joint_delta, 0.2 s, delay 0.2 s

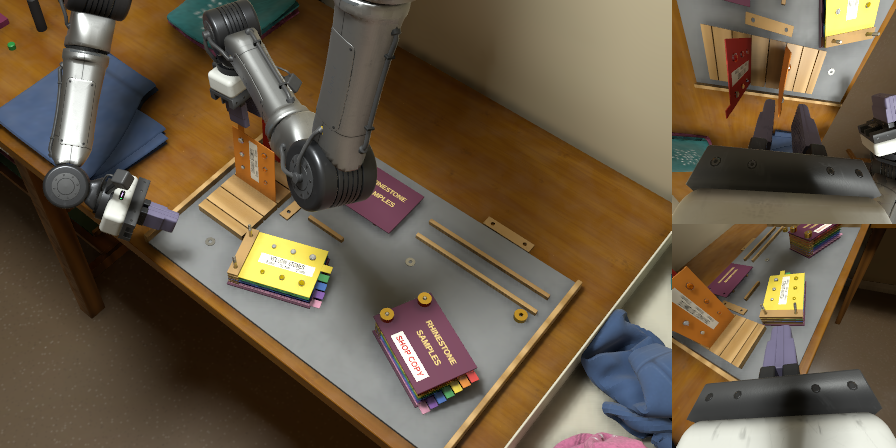R joints 26 5 -63 41 102 -79 55, 304 26 949, -63 68 -37, 74 68 0, 0. L joints 19 11 -100 110 17 -103 24, 102 -23 1036, 3 13 -99, 98 20 6, 24. Torso joints 704. Base. Camera 651 893 2185, -37 -45 -81, -78 63 0

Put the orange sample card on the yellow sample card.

L498504497486495518496500 B500500500
